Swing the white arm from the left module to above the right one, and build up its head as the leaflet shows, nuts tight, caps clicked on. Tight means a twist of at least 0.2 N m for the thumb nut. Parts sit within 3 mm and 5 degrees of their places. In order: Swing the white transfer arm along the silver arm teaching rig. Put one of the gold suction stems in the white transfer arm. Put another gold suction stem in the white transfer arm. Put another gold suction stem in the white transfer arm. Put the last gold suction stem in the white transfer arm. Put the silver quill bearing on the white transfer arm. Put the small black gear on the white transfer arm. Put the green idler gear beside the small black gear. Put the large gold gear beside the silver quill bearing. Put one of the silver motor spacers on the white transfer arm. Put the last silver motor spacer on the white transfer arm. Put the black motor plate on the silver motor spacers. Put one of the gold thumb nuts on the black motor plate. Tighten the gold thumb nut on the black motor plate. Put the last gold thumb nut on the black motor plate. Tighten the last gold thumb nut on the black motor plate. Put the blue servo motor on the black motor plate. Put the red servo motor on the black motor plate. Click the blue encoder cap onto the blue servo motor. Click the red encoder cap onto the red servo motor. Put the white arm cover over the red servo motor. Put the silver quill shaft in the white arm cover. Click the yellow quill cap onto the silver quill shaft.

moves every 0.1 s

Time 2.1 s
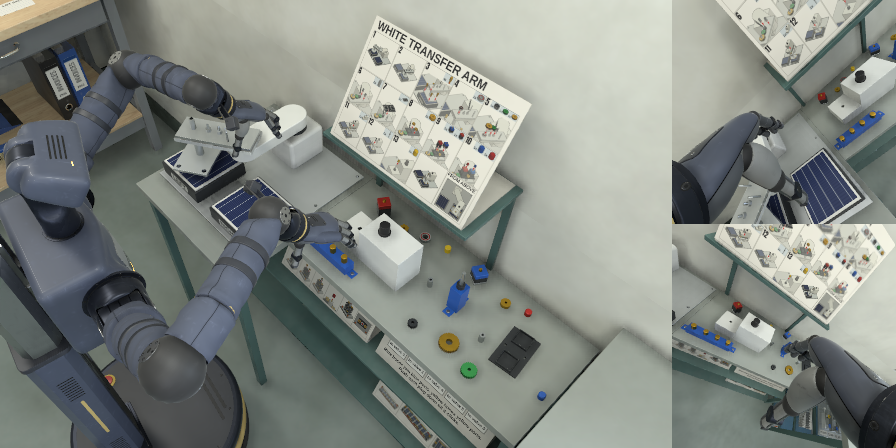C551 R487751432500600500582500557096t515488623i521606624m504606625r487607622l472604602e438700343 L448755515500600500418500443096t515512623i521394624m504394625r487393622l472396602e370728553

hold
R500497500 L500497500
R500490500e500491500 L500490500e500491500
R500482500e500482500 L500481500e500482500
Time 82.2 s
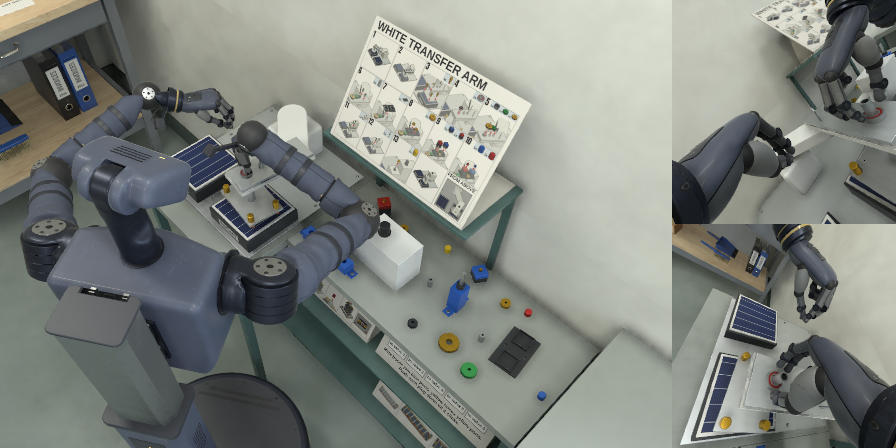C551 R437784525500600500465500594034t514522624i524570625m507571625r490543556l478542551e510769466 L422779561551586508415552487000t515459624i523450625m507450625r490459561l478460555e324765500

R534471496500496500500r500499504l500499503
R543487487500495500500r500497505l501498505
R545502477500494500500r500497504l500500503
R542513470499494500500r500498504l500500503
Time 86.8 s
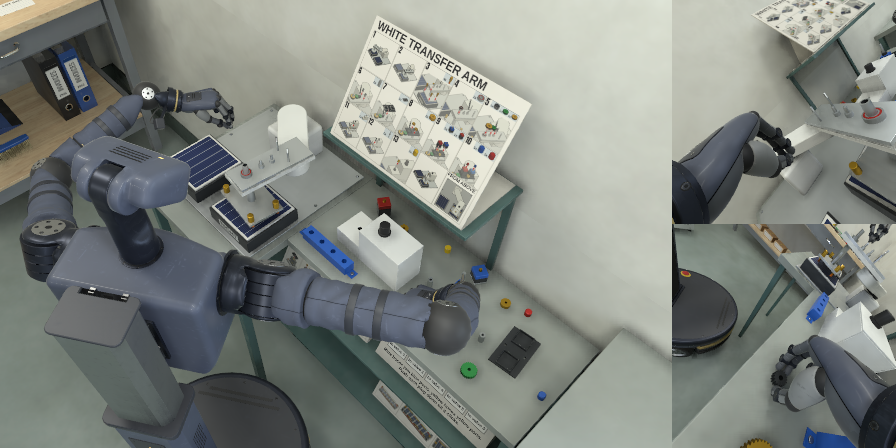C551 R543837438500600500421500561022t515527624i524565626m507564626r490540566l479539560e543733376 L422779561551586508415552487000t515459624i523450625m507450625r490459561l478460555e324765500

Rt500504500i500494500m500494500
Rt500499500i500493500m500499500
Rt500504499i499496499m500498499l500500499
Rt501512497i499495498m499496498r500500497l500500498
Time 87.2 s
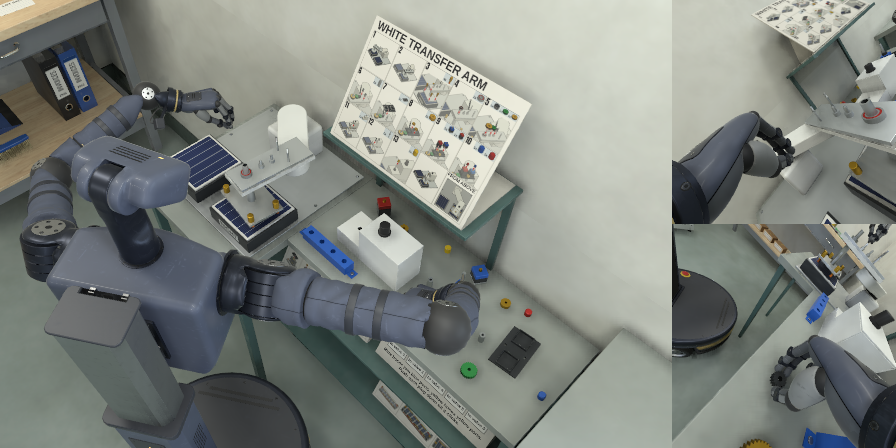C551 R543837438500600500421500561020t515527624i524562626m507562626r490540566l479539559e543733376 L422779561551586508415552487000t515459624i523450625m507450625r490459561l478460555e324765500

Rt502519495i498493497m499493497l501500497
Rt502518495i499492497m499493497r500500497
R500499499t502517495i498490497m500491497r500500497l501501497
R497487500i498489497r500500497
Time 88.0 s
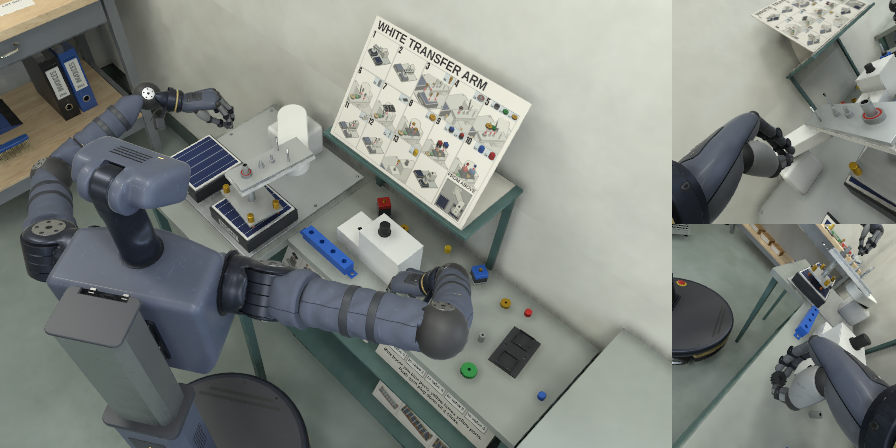C551 R534822442501600500421500562018t515529624i524562626m506561625r490540559l479540553e540726371 L422779560551586508415552487000t515459624i523450625m507450625r490459561l478460555e324765500

R466468524500501500500
R466472528
R466475532500501501500r499501499l500501499
R467477535
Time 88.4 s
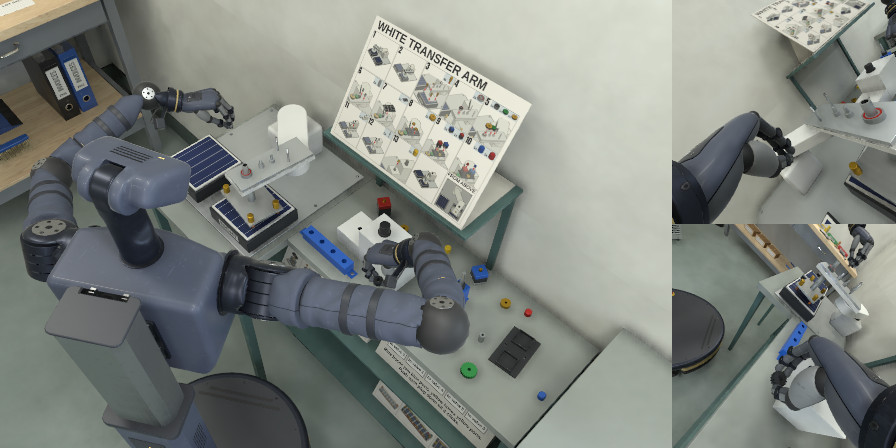C551 R520810455500600500422500563018t515529624i524562626m506561625r490542557l478541552e540724372 L422779560551586508415552487000t515459624i523450625m507450625r490459561l478460555e324765500

R467479536500501500500
R467480537500501500500r500501499l500501499
R467481538
R467482539501501501500
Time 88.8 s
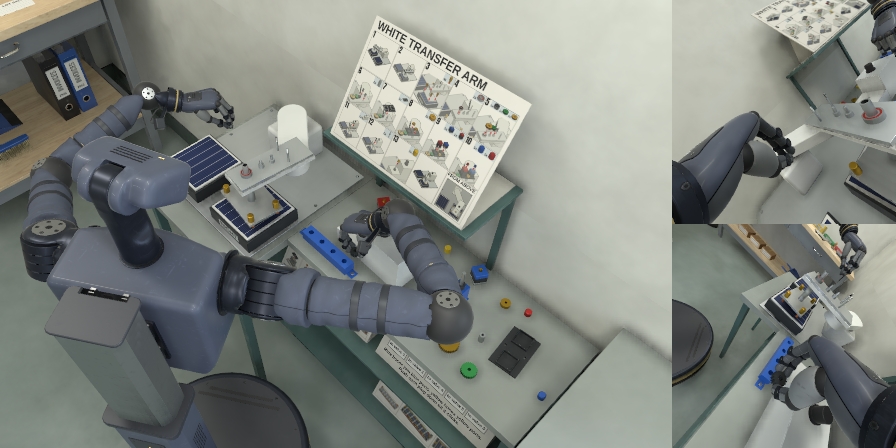C551 R506801471500600500423501563018t515529624i524562626m506561625r490543556l478542551e545735382 L422779560551586508415552487000t515459624i523450625m507450625r490459561l478460555e324765500

R467482538
R467482538500501500500
R467483539500501500500
R467484539e493535556
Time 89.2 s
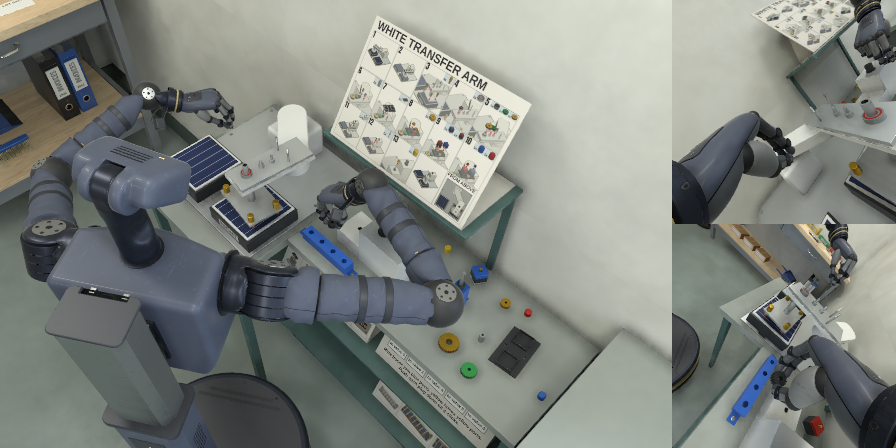C551 R492794488500600500423500564018t515529624i524562626m506561625r490543556l478542551e546755401 L422779561551586508415552487000t515459624i523450625m507450625r490459561l478460555e324765500

R467484539501501500500
R466484538
R466484538
R466484539
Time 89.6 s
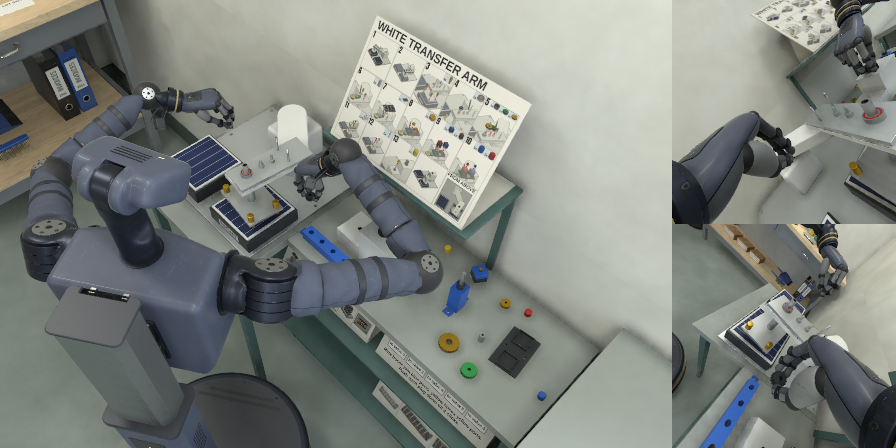C551 R478787505500600500424500565018t515529624i524562626m506561625r490543556l478542551e540764426 L422779561551586508415552487000t515459624i523450625m507450625r490459561l478460555e324765500

R467485539
R467485538500501500500
R467485538
R467484539
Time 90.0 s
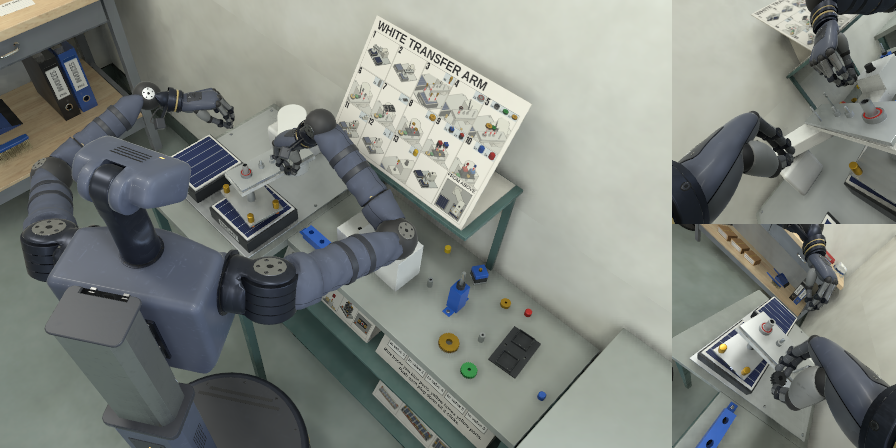C551 R464781522500600499424500565017t515529624i524562626m506561625r490543556l478542551e529765448 L422779561551586508415552487000t515459624i523450625m507450625r490459561l478460555e324765500

R468485539
R471490536
R476498530
R487504518m499493498r500501500
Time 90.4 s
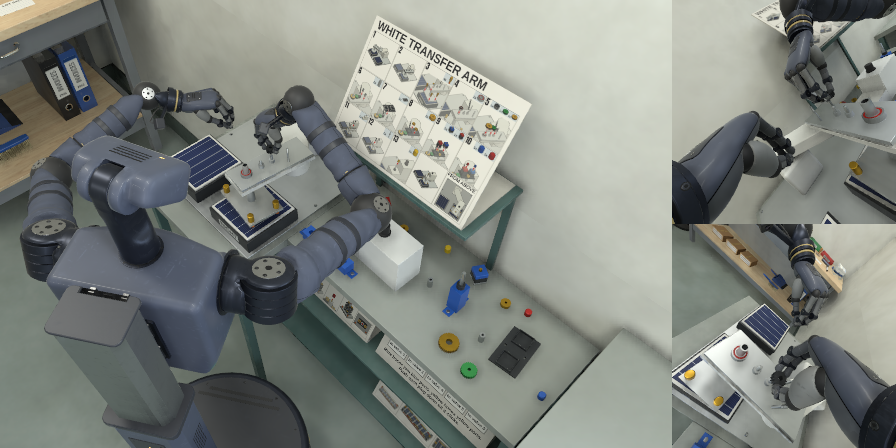C551 R452778537500600499424500565018t515529624i524562626m506561625r490543556l478542551e516761464 L422779561551586508415552487000t515459624i523450625m507450625r490459561l478460555e324765500

R496508507
R501507501
hold
R500500499
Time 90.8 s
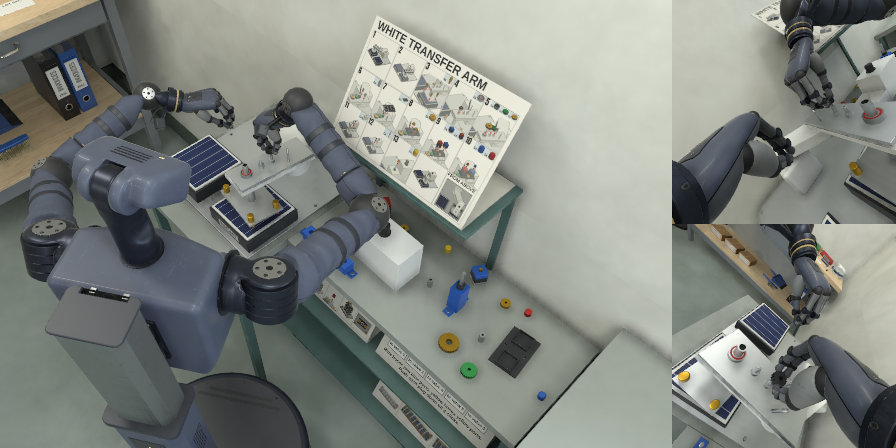C551 R452780538500600500424500565017t515529624i524562626m506561626r490543556l478542551e514762464 L422779561551586508415552487000t515459624i523450625m507450625r490459561l478460555e324765500

hold
hold
hold
R501503500
R502505500
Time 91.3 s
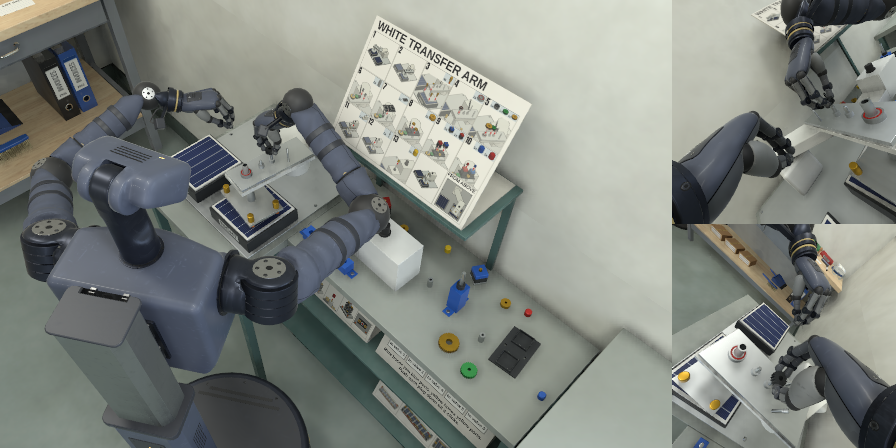C551 R452780538500600500424500565017t515529624i524562626m506561626r490543556l478542551e515762464 L422779561551586508415552487000t515459624i523450625m507450625r490459561l478460555e324765500

R501506500
R500504500
R500504500
R500504500
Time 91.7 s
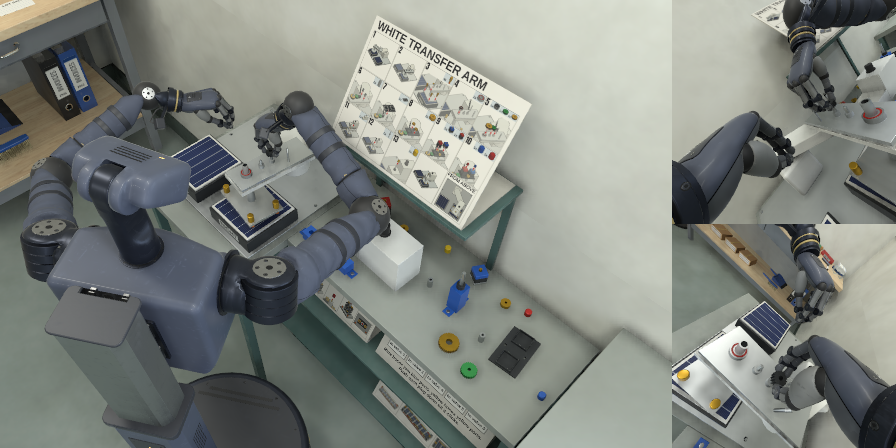C551 R453782538500600500424500565017t515529624i524562626m506561626r490543556l478542551e515763464 L422779561551586508415552487000t515459624i523450625m507450625r490459561l478460555e324765500

R500504500
R500504499
hold
R500501500
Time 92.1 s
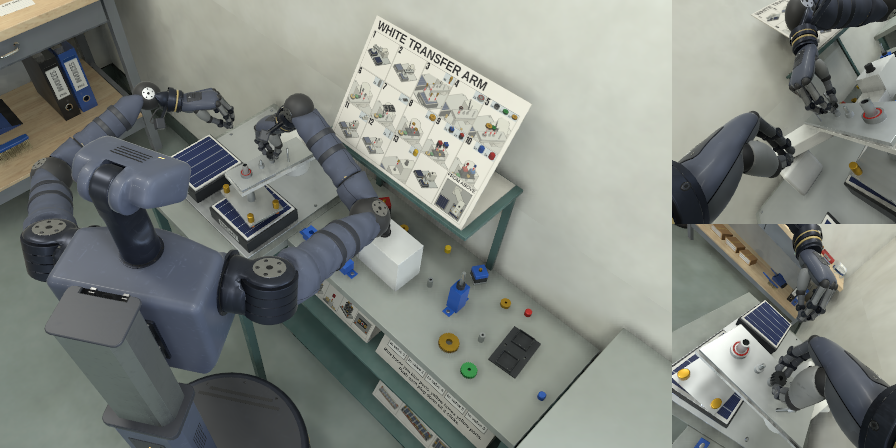C551 R453784537500600500424500565017t515529624i524562626m506561626r490543556l478542551e515764463 L422779561551586508415552487000t515459624i523450625m507450625r490459561l478460555e324765500

hold
hold
R500503500
R499507500
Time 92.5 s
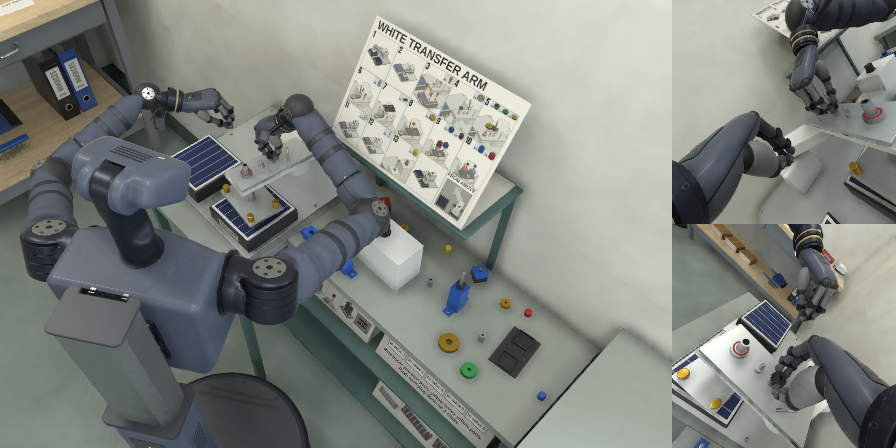C551 R453785538500600500424500565017t515529624i524562626m506561626r490543556l478542551e515765463 L422779560551586508415552487000t515459624i523450625m507450625r490459561l478460555e324765500

R499508500
R500506500
hold
R499501500
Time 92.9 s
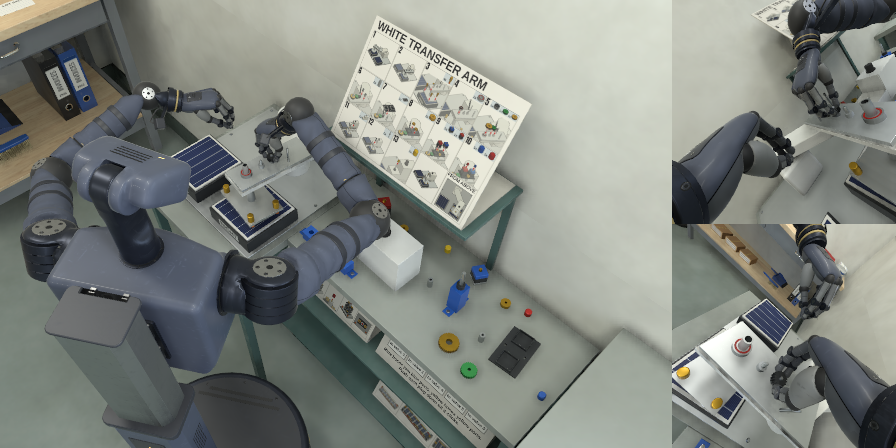C551 R453787537500600500424500565017t515529624i524562626m506561626r490543556l478542551e515766463 L422779560551586508415552487000t515459624i523450625m507450625r490459561l478460555e324765500

hold
hold
Rt501509498i499495499m500497499
Rt501500500i500500501m500499500
Rt500499500i500502500m500502500
